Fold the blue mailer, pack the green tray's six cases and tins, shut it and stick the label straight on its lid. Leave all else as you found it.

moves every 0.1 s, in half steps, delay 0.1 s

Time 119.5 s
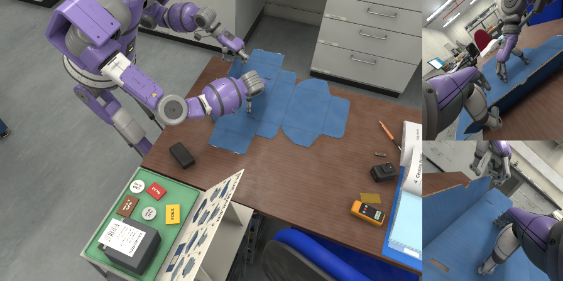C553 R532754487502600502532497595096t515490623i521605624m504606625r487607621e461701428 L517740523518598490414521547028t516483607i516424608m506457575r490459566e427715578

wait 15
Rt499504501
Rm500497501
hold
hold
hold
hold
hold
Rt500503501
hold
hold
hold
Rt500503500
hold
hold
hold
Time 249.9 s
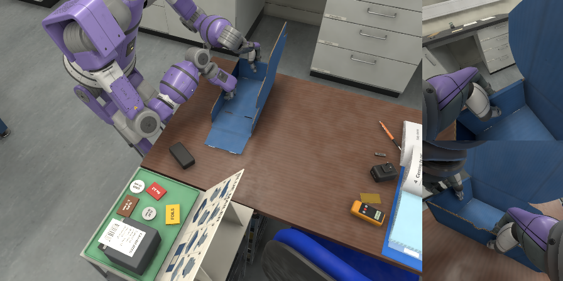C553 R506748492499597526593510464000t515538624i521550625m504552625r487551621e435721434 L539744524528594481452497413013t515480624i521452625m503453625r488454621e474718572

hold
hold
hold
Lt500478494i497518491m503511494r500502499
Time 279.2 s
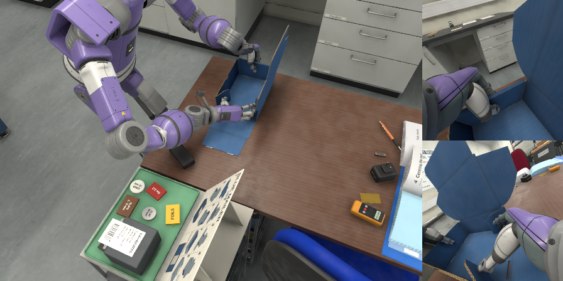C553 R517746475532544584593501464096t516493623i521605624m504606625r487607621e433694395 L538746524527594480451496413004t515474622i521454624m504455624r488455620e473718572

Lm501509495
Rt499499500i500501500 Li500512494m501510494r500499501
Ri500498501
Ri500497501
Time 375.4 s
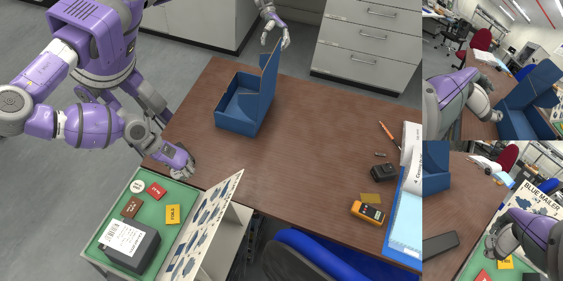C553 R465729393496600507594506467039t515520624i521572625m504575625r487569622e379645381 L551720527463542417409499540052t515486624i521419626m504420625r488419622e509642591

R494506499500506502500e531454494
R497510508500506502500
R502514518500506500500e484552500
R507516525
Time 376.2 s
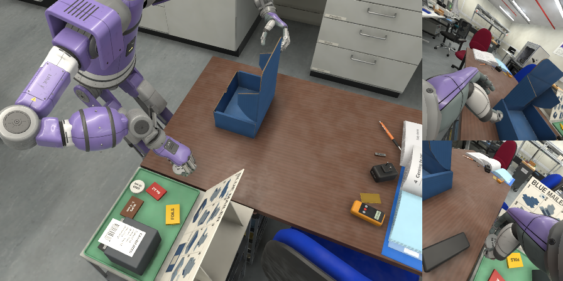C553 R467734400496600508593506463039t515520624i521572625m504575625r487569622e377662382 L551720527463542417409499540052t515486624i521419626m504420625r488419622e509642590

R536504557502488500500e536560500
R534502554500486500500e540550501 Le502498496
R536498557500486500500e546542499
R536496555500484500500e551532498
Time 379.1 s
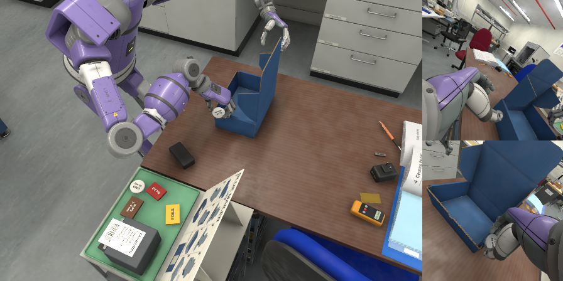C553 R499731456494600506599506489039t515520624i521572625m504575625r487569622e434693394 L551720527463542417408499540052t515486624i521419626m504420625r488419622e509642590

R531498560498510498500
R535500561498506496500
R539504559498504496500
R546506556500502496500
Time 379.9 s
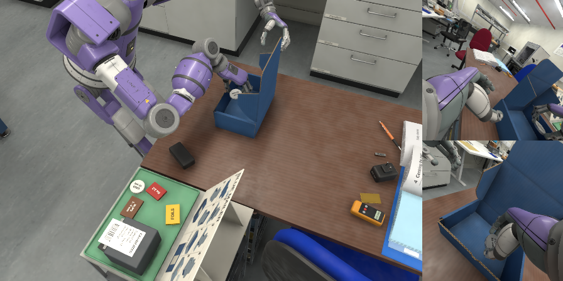C553 R517734480499600505598502479039t515520624i521572625m504575625r487569622e457699418 L551720527463542417408499540052t515486624i521419626m504420625r488419622e509642590

R535558508500506496500t501506499i500499500
R526568503500504496500t501507499
R520568502t500507499i500498500m500495499e492516515
R510556501t499507499
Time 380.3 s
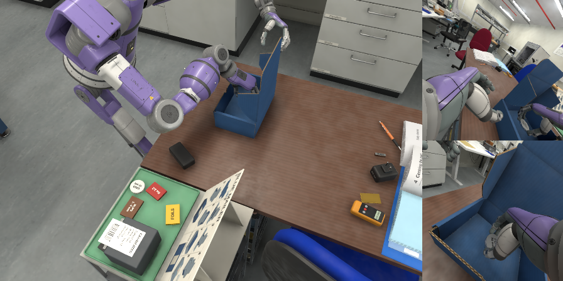C553 R524747482501600505597500475038t516521624i521572625m504575625r487569622e456703423 L551720527463542417408499540052t515486624i521419626m504420625r488419622e509642590

R504534500
R500522500500500500500
R500516500t499504500i499500500m500496499
Rr500499500
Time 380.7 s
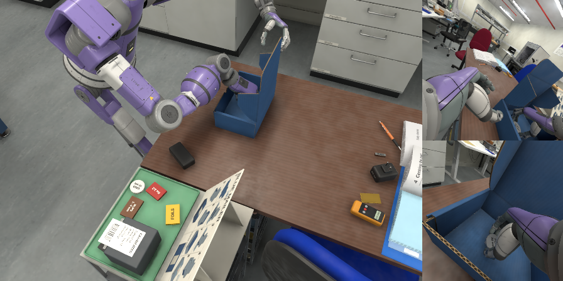C553 R525753482501600505597500475038t516521624i521571625m504575625r487569622e456704424 L551720527463542417408499540052t515486624i521419626m504420625r488419622e509642590

hold
Rt499506499i500499500
Rt499507499
Rt500505499
Rt500502500m500499500r500499500
Rt500499500i500501500m500501500r500501500
Rt500498500i500502500m500502500r500502500
Rt500498500i500503500m500502500r500503500
Rt500497500i500503500m500503500r500503500
Rt500492500i500506500m500506500r500507500
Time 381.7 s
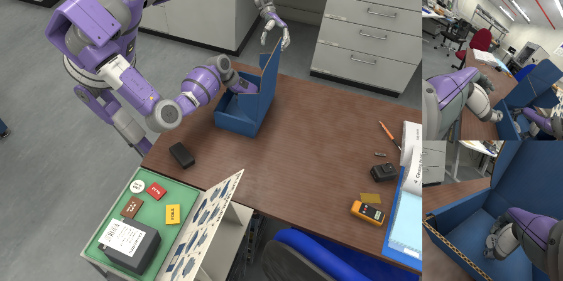C553 R526754482502600505597500475041t516520624i521573625m504576625r487572622e456704425 L551720527463542417409499540052t515486624i521419626m504420625r488419622e509642590

Rt500488500i500509500m500511500r500512500
Rt499488500m500511501
Rt499490500m500510501
hold
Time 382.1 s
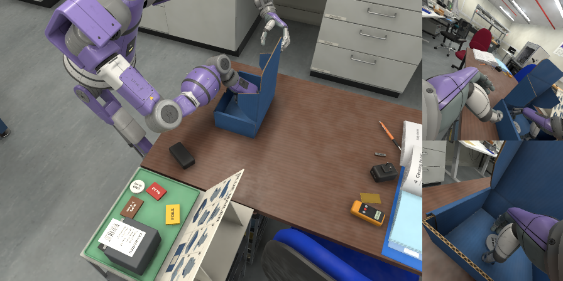C553 R526754482502600505597500475061t515508624i521582625m504585625r487583622e456704425 L551720527463542417409499540052t515486624i521419626m504420625r488419622e509642590

R500504498t500501500
Rt500504500
hold
Rt500503500
Rt501500500m500502501
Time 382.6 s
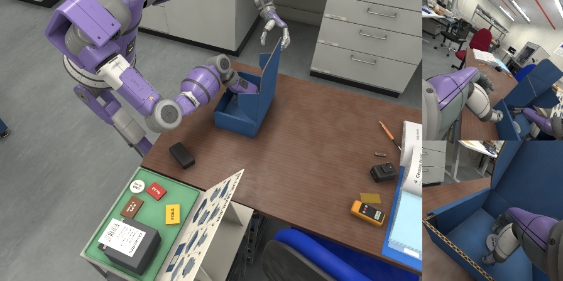C553 R526754482502600504597499475060t515510624i521583625m504587625r487584622e455704425 L551720527463542417409499540052t515486624i521419626m504420625r488419622e509642590

Rt500504500i500497500m500499501
Rt500507500i500496500m500497501
hold
Rt500505500m500497500
Rt500501500i500501500m500496500
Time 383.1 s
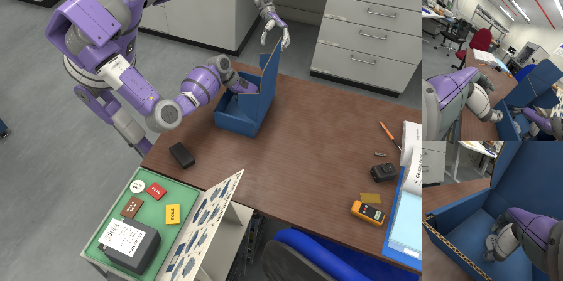C553 R526754482502600504597499476051t515516625i521579625m504584625r487584622e456704425 L551720527463542417409499540052t515486624i521419626m504420625r488419622e509642590

Rt500499500m500497500
Rt500498500i500502500
R498498500t500497500i500502500
R492464499t500497500
R486424496t500497500m500499500e512478481
R475406493500496502500t500497500i500502500m500501500
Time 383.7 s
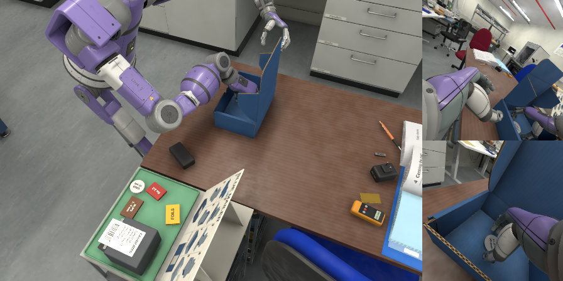C553 R524747482502600505597500475054t515513625i521582625m504582625r487584622e456703423 L551720527463542417409499540052t515486624i521419626m504420625r488419622e509642590

R463410488502494504500
R445432473i500501500e489480456
R433454456501502506500
R429474439501508506500
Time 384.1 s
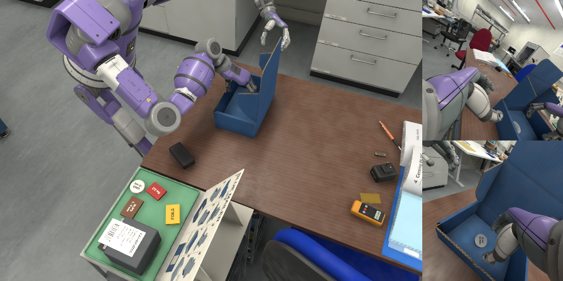C553 R514732477500600506597502477057t515511625i521583625m504583625r487584622e454699414 L551720527463541417409499540052t515486624i521419626m504420625r488419622e509642590

R432488428501512506500
R437498418499508506500e434488432
R448502415499500506500
R454502410500494504500
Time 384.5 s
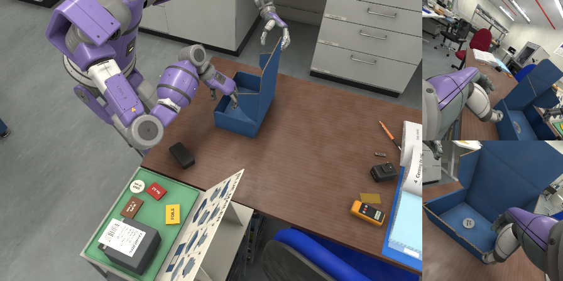C553 R501730461497600506596505473057t515511625i521583625m504583625r487584622e441696400 L551720527463541417409499540052t515486624i521419626m504420625r488419622e509642590

R456502410502494504500
R454502410e407456433
R450502412
R450506414
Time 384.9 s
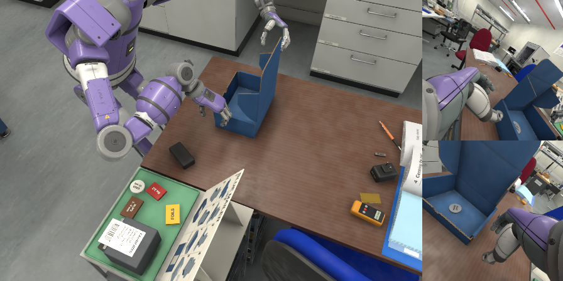C553 R491731442495600507597507476057t515511625i521583625m504583625r487584622e421688387 L551720527463542417409499540052t515486624i521419626m504420625r488419622e509642590

R449508417
R450510416
R450510412
R450510410
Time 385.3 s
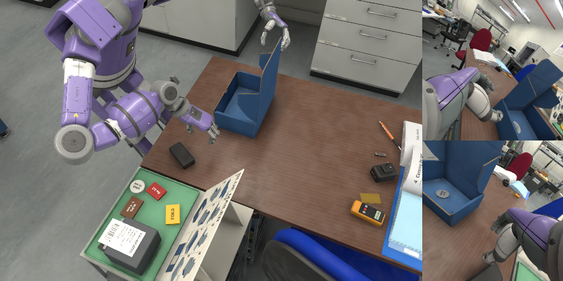C553 R480733424495600507597507476057t515511625i521583625m504583625r487584622e400676380 L551720527463541417409499540052t515486624i521419626m504420625r488419622e509642590

R452510414
R445512419498508498500
R436514424498516496500
R426518431498518496500
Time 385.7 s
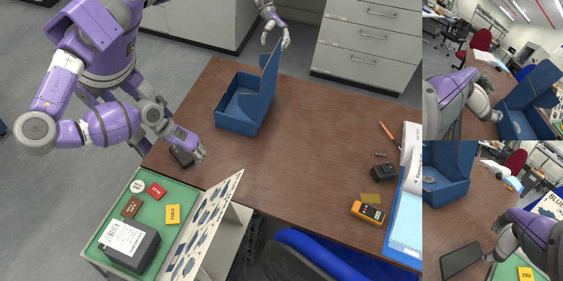C553 R471735409496600506596506472057t515511625i521583625m504583625r487584622e387665380 L551720527463541417409499540052t515486624i521419626m504420625r488419622e509642590

R421520436498518496500
R418522440498518496500
R418522444498518496500
R422522444498516496500e463452522
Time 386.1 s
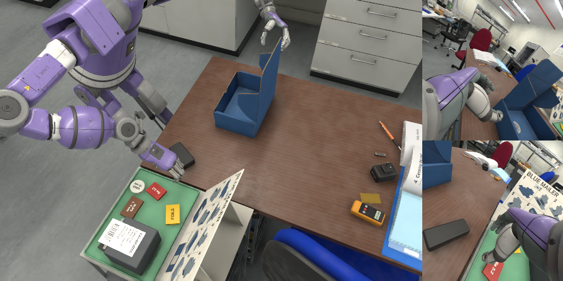C553 R453739395501600505591502459057t515511625i521583625m504583625r487584622e372646384 L551720527463541417409499540052t515486624i521419626m504420625r488419622e509642590

R422522442498512496500
R426524441498506498500
R426528441
R428530441
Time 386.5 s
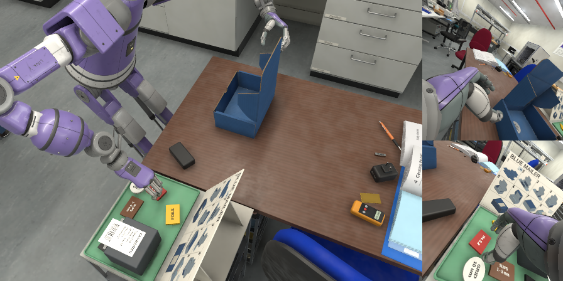C553 R439744384503600504589500454057t515511625i521583625m504583625r487584622e367640387 L551720527463542417409499540052t515486624i521419626m504420625r488419622e509642590

R430528447
R453518468
R481508488
hold
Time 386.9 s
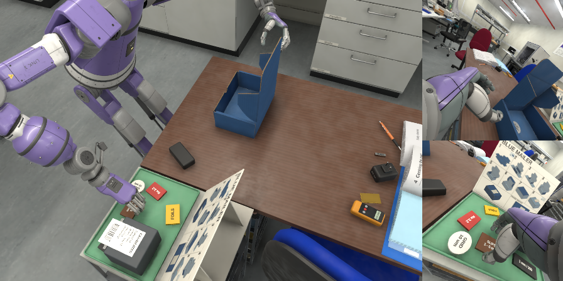C553 R427748376503600505589500454057t515511625i521583625m504583625r487584622e361640391 L551720527463542417409499540052t515486624i521419626m504420625r488419622e509642590

hold
R500510498
R500518498
R502522498
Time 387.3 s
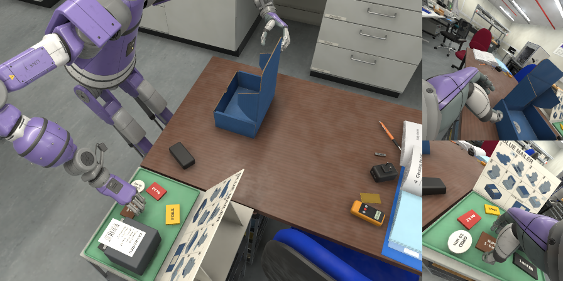C553 R427750375502600504589500454057t515511625i521583625m504583625r487584622e362641391 L551720527463542417409499540052t515486624i521419626m504420625r488419622e509642590

R502520500
R502516500
R498510500
hold
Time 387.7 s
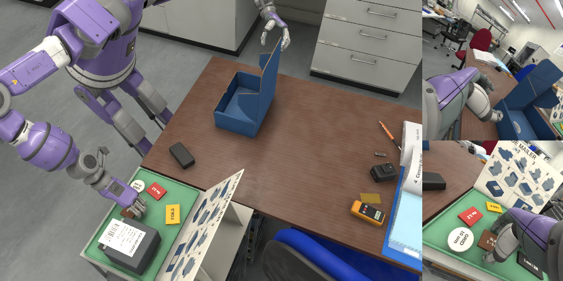C553 R427753375503600504589500454057t515511625i521583625m504583625r487584622e362644390 L551720527463542417409499540052t515486624i521419626m504420625r488419622e509642590

hold
R500502500
hold
Rt500503500i500497500m500498501r501497499
Rt500508500i500491500m500492501r501492499
Rt500503500i500496500m500495500r500494500
Rt500505500i500498500m500498500r500495500
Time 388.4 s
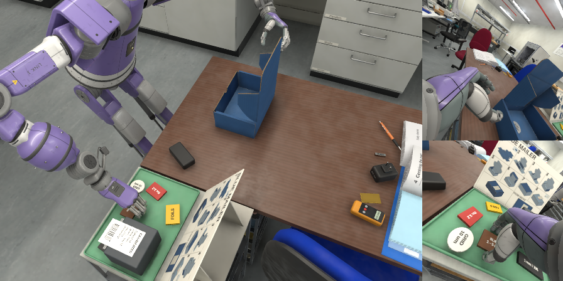C553 R428753375503600504589499454049t515515625i521578625m504580626r488579621e362644390 L551720527463542417409499540052t515486624i521419626m504420625r488419622e509642590

Rt501507499i500497500m500498500r500495500
Rm500498500
Rt500507499r500499500
Ri500496499m500497499r500499500
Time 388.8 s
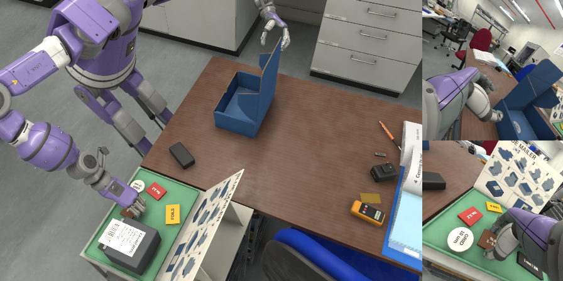C553 R427753375503600504589499454044t516518624i521576625m504578625r488575622e362644390 L551720527463542417409499540052t515486624i521419626m504420625r488419622e509642590

R500498500t499506499m500497500
R500492500i500495499
R500486500t500507499i500496500m500499500
R500482500
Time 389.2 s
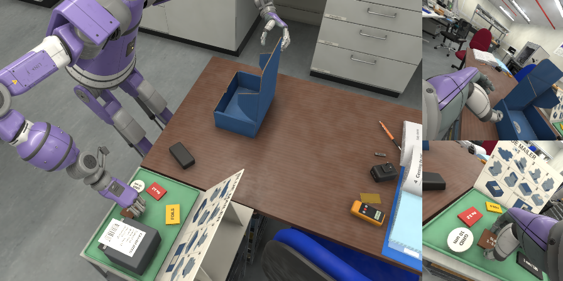C553 R427753375502600504589500454043t515518624i521576625m504576625r488576622e362644390 L551720527463542417409499540052t515486624i521419626m504420625r488419622e509642590

R500480500
R500478498
Ri500494499m500498500r500499500
hold
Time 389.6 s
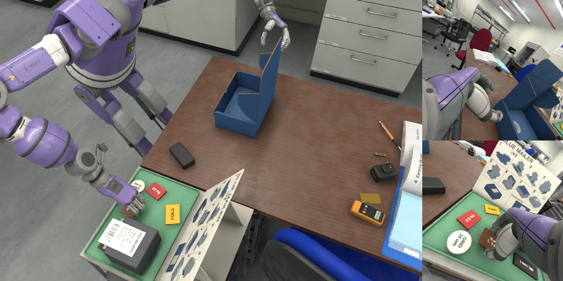C553 R427748375502600504589500454042t515520624i521577626m504576625r488574622e362640391 L551720527463542417409499540052t515486624i521419626m504420625r488419622e509642590

R500498500
hold
hold
R500510500
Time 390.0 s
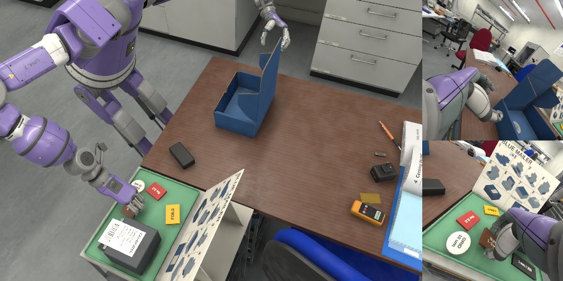C553 R427748375502600504589500454041t515520624i521576625m504575625r488574622e362640391 L551720527463542417409499540052t515486624i521419626m504420625r488419622e509642590

R498518500
R498522498
R500518498t500505500i500497500m500498500r500499500
R500514500i500498500m500497500
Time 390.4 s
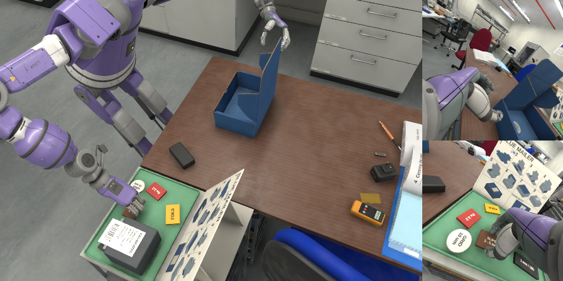C553 R427751375503600504589500454033t515525623i521571625m504574624r488574622e362643390 L551720527463542417409499540052t515486624i521419626m504420625r488419622e509642590

R498512502t500503500
Rt500496501i500502501m500499501r500499500
R496512504t500495501
Rt500494501m500499502
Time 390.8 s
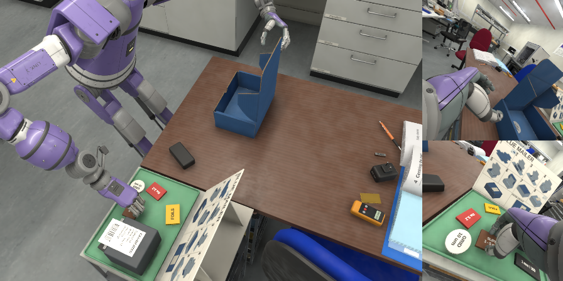C553 R428752374504600503589498454029t515526624i521569625m504571624r488572622e362644390 L551720527463541417408499540052t515486624i521419626m504420625r488419622e509642590

Rt500495501i500504501
Rt500494500i500507501m500502502r500503500
Rt500491500i500514501m500509502r500508500
Rt500489499i500520500m500514502r500512500
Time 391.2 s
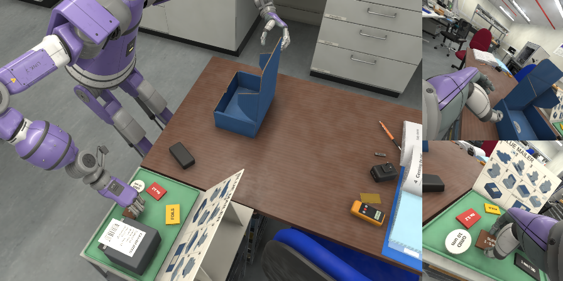C553 R428751374504600503589498454035t515521625i521570625m504572624r488572622e362644390 L551720527463541417409499540052t515486624i521419626m504420625r488419622e509642590

Rt500492500i500511500m500517502r500509500
R498512502i500502500m499518503
Ri500497500m499519503
Ri500497500m500518503
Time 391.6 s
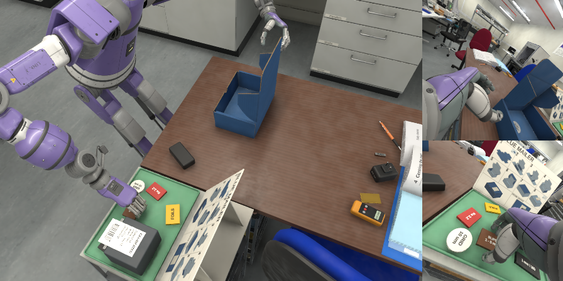C553 R427752375503600503589498454057t515510625i521586626m504578623r488584622e361644390 L551720527463541417409499540052t515486624i521419626m504420625r488419622e509642590

Rm500518503
Rm500517504
hold
hold
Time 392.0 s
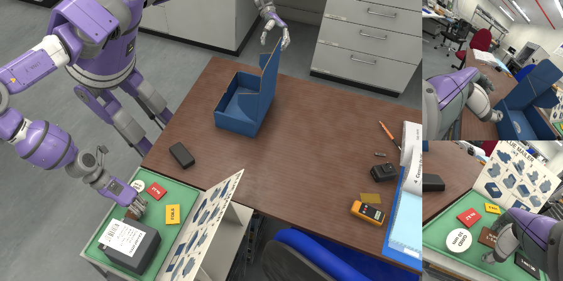C553 R427752375504600503589498454060t515510625i521584626m504586624r488584622e361644391 L551720527463541417409499540052t515486624i521419626m504420625r488419622e509642590

Rm500495500
Rm500488499
Rm500488498
hold
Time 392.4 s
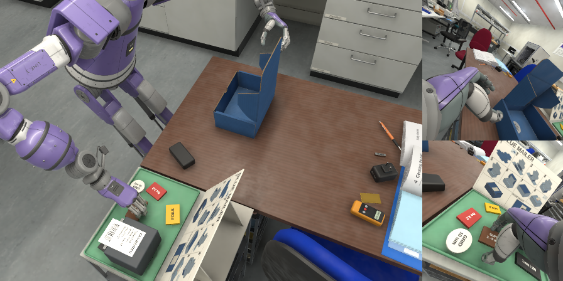C553 R428752375504600503589498454062t515510625i521583625m504591627r488583621e362644390 L551720527463541417409499540052t515486624i521419626m504420625r488419622e509642590

R498504502m500493499r500502500
R498498502i500502500m501493499
R498492500m501493499r500501500
R502490496
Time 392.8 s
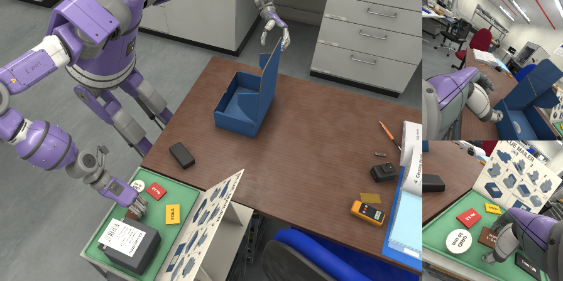C553 R428752375503600504589499454059t515510625i521583625m504585625r488584621e362643390 L551720527463542417409499540052t515486624i521419626m504420625r488419622e509642590

R509492491504490498500m500500501r500499500
R514496484507478495500i500499500m500502501
R512500483507480495500
R508504487m500502500
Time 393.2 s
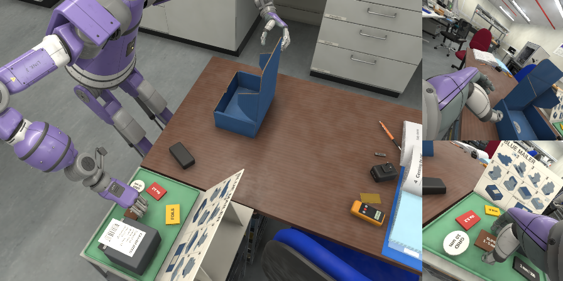C553 R430750372504600507593499462058t515510625i521584625m504582625r488584621e362644390 L551720527463542417409499540052t515486624i521419626m504420625r488419622e509642590

hold
hold
R502500500
hold
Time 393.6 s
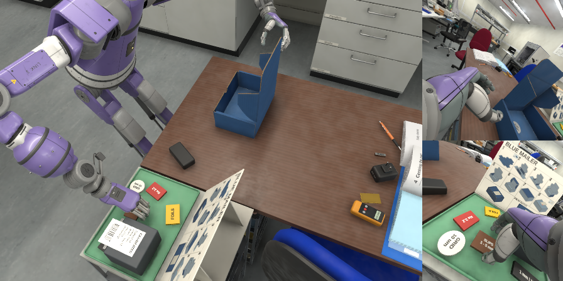C553 R430751371505600508593499464059t515510625i521583625m504584625r488584621e362645390 L551720527463542417409499540052t515486624i521419626m504420625r488419622e509642590

R500500500
R496502504500504500500
R491504507500510500500
R491508505500510500500
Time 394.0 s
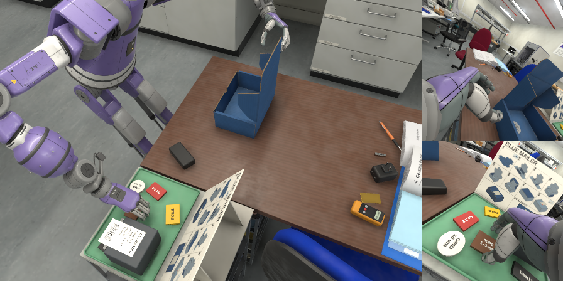C553 R430751372505600508593499463059t515510625i521583625m504584625r488584621e362645390 L551720527463542417409499540052t515486624i521419626m504420625r488419622e509642590

R496512502
R500512498
R500508498
hold
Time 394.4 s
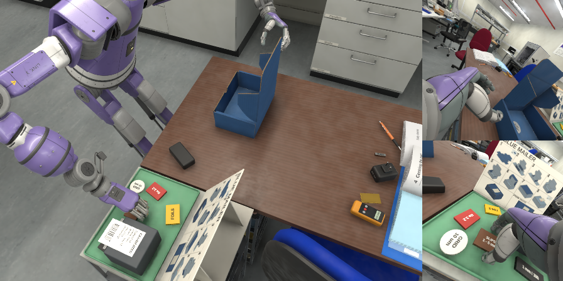C553 R429753372505600508591499459059t515510625i521583625m504584625r488584621e361646390 L551720527463542417409499540052t515486624i521419626m504420625r488419622e509642590

hold
R500502500
hold
hold
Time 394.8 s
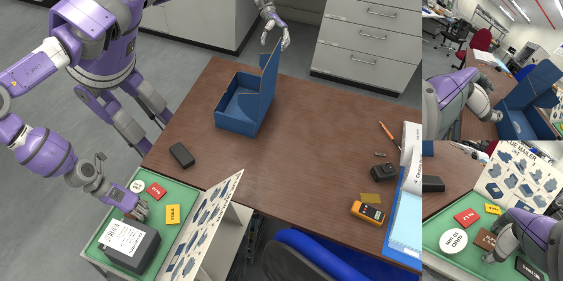C553 R429753372505600508591498459059t515510625i521583625m504584625r488584621e361647390 L551720527463542417409499540052t515486624i521419626m504420625r488419622e509642590

Rt500501500i500498500m499498500r500498500
Rt500506500i500493500m500493500r500493500
Rt500511500i500488500m500488500r500488500
Rt500511500i500489500m500488500r500489500
Rt500505500i500495500m500495500r500495500
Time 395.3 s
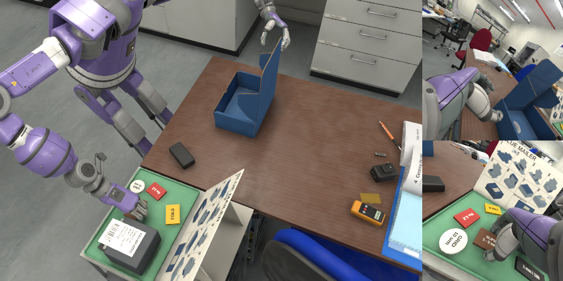C553 R429753372505600508591498459044t515516625i521575626m504576625r488575622e361647390 L551720527463542417409499540052t515486624i521419626m504420625r488419622e509642590

Rt500502500i500499500m500501500r499500500
Rt500507498i500497499m500500499r500499500
Rt500512498i500495499m500499499
Rt500512498i500493499m500497500
Rt500512498i500492499m500496500
Rt500512498
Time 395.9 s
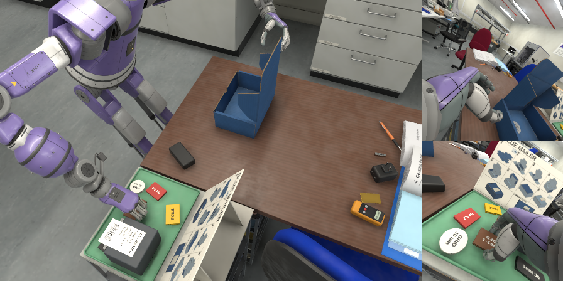C553 R429753372505600508591499459042t515517624i521574625m504575625r487574622e361647390 L551720527463542417409499540052t515486624i521419626m504420625r488419622e509642590

hold
hold
hold
R500500500
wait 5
R500494500
R500490500
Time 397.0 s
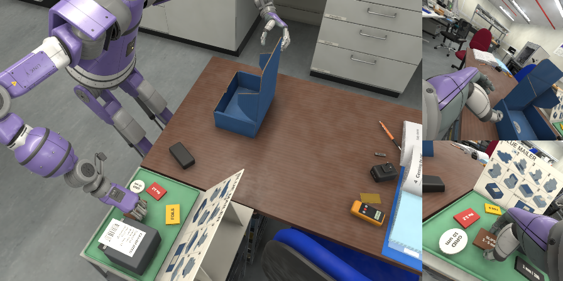C553 R429753372505600508591498459042t515517624i521573626m504574626r487574622e361647390 L551720527463542417409499540052t515486624i521419626m504420625r488419622e509642590

R500488500
R500484500
R500480500
R500480502
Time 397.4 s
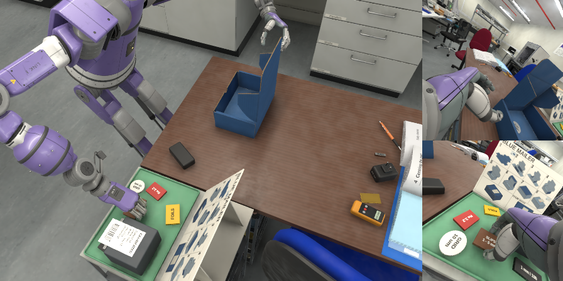C553 R429750372505600508591499459042t515517624i521573626m504574626r487574622e361644391 L551720527463542417409499540052t515486624i521419626m504420625r488419622e509642590

R500486502
hold
hold
hold
